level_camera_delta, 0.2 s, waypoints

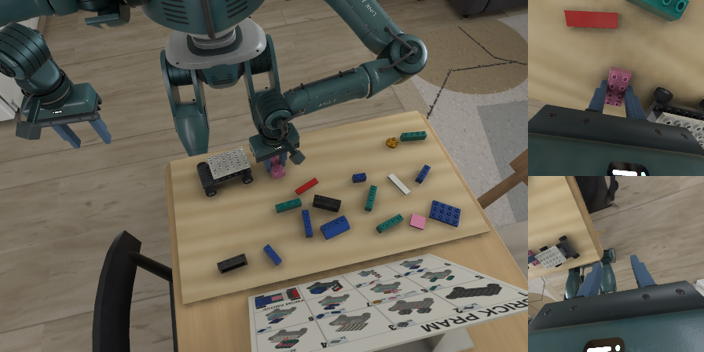R -368 511 393, 0 100 0, -99 0 -16, 50. L -3 723 458, 0 100 0, -92 0 -39, 30. Base. Camera 752, -4 86 50, 100 4 0

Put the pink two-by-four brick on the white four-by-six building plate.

L500490500500500500489 B500500500
